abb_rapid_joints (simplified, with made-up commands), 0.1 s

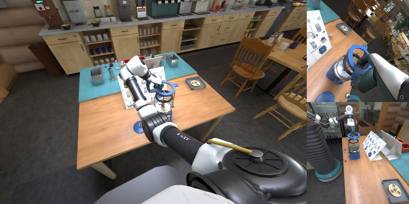R joints 47 -7 62 -42 -111 83, 564 -271 339, -2 5 -100, -6 -100 -4, 44, tips 15 18 124, 24 77 125, 7 77 125, -10 43 56, -22 42 51. Torso joints 459. Base. Head -25 48. Camera 65 -35 839, 61 -28 -74, -42 -91 0
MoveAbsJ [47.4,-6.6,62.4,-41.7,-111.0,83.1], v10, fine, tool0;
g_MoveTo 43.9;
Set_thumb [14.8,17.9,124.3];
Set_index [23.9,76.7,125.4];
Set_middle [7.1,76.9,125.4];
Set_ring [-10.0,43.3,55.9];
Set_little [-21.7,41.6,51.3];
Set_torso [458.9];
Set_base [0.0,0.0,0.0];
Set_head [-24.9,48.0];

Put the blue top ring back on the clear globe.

MoveAbsJ [46.4,-6.5,60.7,-39.8,-109.4,85.6], v150, fine, tool0;
g_MoveTo 29.0;
Set_thumb [17.4,49.5,115.1];
Set_index [22.3,60.5,121.4];
Set_middle [6.0,58.6,119.9];
Set_ring [-10.2,43.6,55.6];
Set_little [-21.3,41.6,51.3];
Set_head [-24.8,48.1];
